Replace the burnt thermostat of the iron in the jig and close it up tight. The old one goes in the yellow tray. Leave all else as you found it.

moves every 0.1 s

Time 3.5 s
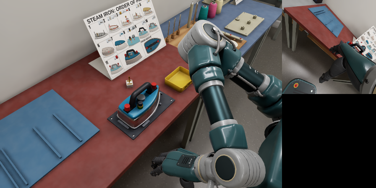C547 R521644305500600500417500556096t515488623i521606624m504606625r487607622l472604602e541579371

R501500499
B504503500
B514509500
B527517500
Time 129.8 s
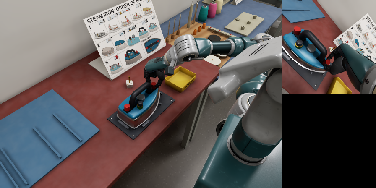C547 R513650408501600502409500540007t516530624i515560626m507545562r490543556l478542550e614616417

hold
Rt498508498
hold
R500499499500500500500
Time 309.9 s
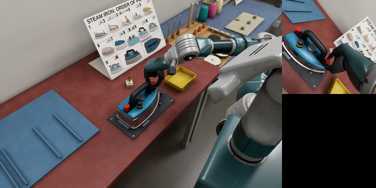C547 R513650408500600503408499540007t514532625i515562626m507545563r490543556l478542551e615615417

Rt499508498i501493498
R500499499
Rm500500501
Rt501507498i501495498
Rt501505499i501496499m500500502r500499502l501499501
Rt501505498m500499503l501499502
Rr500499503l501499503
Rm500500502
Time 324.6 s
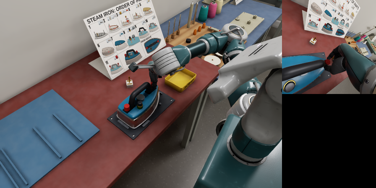C547 R513650408501600503487497599009t515529625i515563625m506543574r490540566l479539560e585611425

Rt500505499i500497499
Rt501510498i501494498m500500497r500500497l500500498
Rt501511498i501493498
Rm500500497r500500497l501500497
Rm500500497r500500497
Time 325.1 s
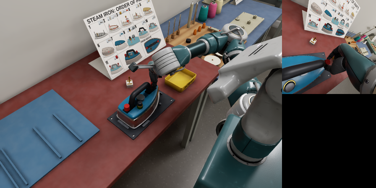C547 R513650408501600503487497599007t515531624i515562625m507544571r490540563l479539557e585611425

Rm500500497r500500497l501500498
Rm500500497r500500497l500500498
hold
Rm500500497r500501497l500500498
hold
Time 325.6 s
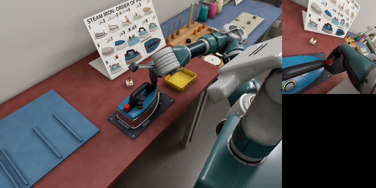C547 R513650408501600503487497599007t515531624i515562625m507544566r490541559l479539554e585611425

Rm500500497r500501498l500501498
hold
Rm500501498r499501498l500501498
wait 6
R500500498500496500500
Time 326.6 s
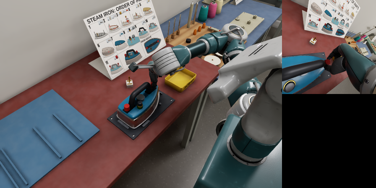C547 R513650408501600503487497599008t515531624i515562625m507545563r490542556l478541551e585611425

R500500498500484499500
R501499498500473499500
R501499498500470500500
R501500499500470500500
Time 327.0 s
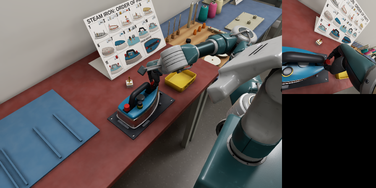C547 R513650408501600503456498590007t516531624i515563625m507545563r490542556l478541551e596612424

R500500499500471500500
R500500498500471500500
R500500498500470499500
R501499499500470499500t498508498m500500499r500501500l500501500
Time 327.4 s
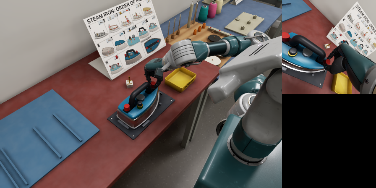C547 R513650408501600503422499562007t517532624i515563625m507545563r490542556l478541551e609615420

R501499499500472500500
R500499499500483501500
hold
R500500499
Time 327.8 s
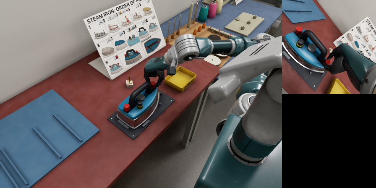C547 R513650408500600504408499540007t516531624i515563625m507545562r490543556l478542551e614616417

hold
R500499499
hold
hold
R500498499
hold
R500498499
R500499498
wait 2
R500499499
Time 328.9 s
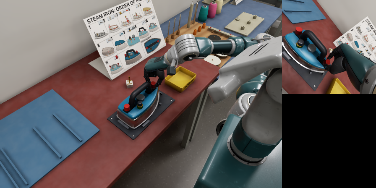C547 R513649408500600503408499540007t516531625i515562625m507545562r490543556l478542551e614616417

hold
hold
hold
hold
hold
Rt500509498
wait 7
Rt500505499i501496499
Rt500501500i500499500
Rt500499500i500501500
Rt500499500i500502500
Rt500498500i500502500
hold
hold
Rt500499500m500499504r500498502l500499501
Rt499500500m500498507r500499504l500500503
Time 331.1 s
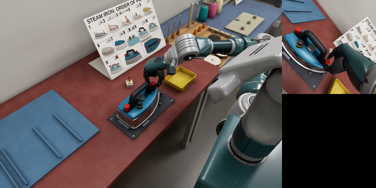C547 R513649408500600503408499540012t516528625i515565626m507544563r490542557l478541551e614616417

Rm500499508l500499504
Rt499501499r500499506
Rm499501504l501498504
Rm499500502r500499505
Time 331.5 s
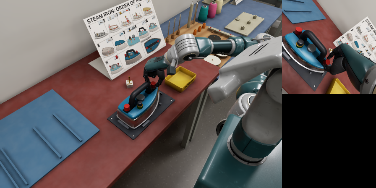C547 R513649408500600503408499540011t516529624i515565626m507543571r490540563l478540556e614616417

Rm500500502r500500502l501499503
Rm500500502r500500502
hold
Rl500500501
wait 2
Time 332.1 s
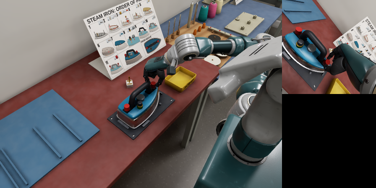C547 R513649408500600503408499540011t516529624i515565626m506543574r490540566l479539560e614616417

R500500498500505500500
R501500498500517500500
R501500499500526500500
R500499499500529501500
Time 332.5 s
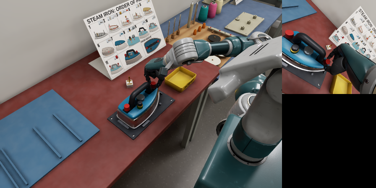C547 R513650408500600503423499563011t515529624i515566626m506543574r490540566l479539560e610615419

R499499499501529501500
R500499498501528500500
R500499498500528500500
R500499498500529500500
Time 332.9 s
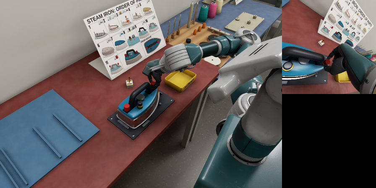C547 R513649408500600503456498590011t515529624i515566626m506543574r490540566l479539560e598614423

R500500499500530500500
R499500498500529500500
R500499498501518500500
R500499498501506499500
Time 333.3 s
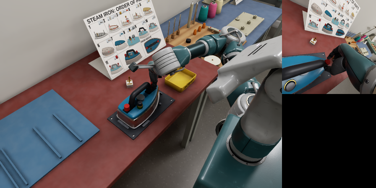C547 R513649408501600503488497599011t515529624i515566626m506543574r490540566l479539560e585613426

R501500499
R501500499
hold
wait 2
Rt499504500i500494500
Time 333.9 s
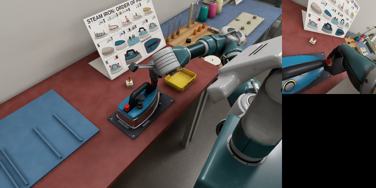C547 R513649408501600503488497599010t515529624i515565626m506543574r490540566l479539560e584613426

hold
Rt500504500i501493499
Ri501495498r500500499
Rt501507498i502491497m500500497r500500497l500500498
Rt501508498i501490497l501500497
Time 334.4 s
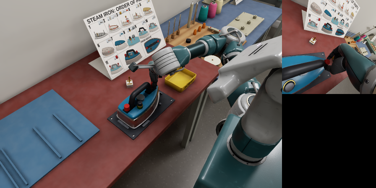C547 R513649408501600503488497599007t515531625i516562626m506543573r490540564l478539558e584613426

Rt500509497i501489497m500500497r500500497
R500499499m500500497r500500497l501501497
Rt501509498m500500497r500500497
Rt501509498m500500497r500500497l500500498
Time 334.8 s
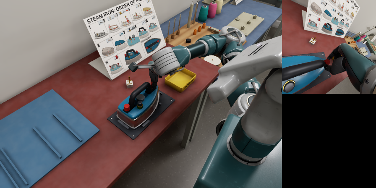C547 R513649408501600503488497599007t515531624i515561626m506544569r490540561l479540555e584613426

Rm500500497r500501497l500500498
hold
Rm500500497r500501497l500501498
hold
Rm500500497r500501498l500501498
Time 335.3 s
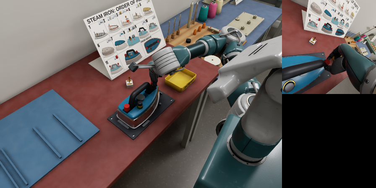C547 R513649408501600503488497599007t515531624i515561626m506544565r490541557l479541552e584613426

hold
hold
Rm500501499r499502499l500501500
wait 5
R500499498500493500500
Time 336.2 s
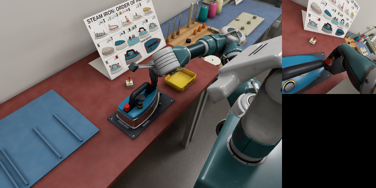C547 R513649408501600503486497599007t515531624i515561626m507545563r490543556l478542551e584613426

R500499498500481500500
R501499498500473500500
R501499498500470500500
R500499499500471500500
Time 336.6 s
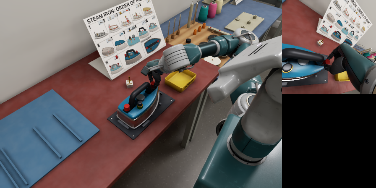C547 R513649408501600503449498586007t516531624i515562626m507545563r489543556l478542551e596614424

R500500498500472499500
R500499498500471499500
R501499498500470500500
R501500498500470500500
